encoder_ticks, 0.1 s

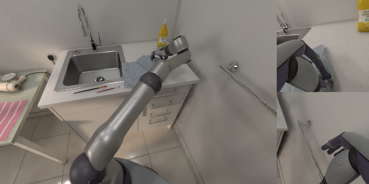R joints -37 -5 97 -44 75 49, 396 -242 1225, 0 0 -100, 98 -20 0, 106, tips 16 -12 136, 28 115 137, 6 116 138, -18 116 134. L joints -16 70 32 -64 75 109, 772 215 962, 32 -1 -95, -25 -97 -8, 30, tips 15 -35 138, 22 -47 128, 5 -116 138, -18 -116 134. Head 27 49. Camera 40 35 1442, 59 30 -75, 45 -89 0
1625,1991,3154,1552,2899,2605,106,16,-12,136,28,115,137,6,116,138,-18,116,134,1862,2844,2408,1322,2899,3286,30,15,-35,138,22,-47,128,5,-116,138,-18,-116,134,2354,2601

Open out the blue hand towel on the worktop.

1626,1991,3154,1553,2898,2605,106,16,-12,136,28,115,137,6,116,138,-18,116,134,1841,2848,2437,1298,2862,3343,15,17,-41,137,22,-42,125,5,-116,138,-17,-116,134,2352,2601
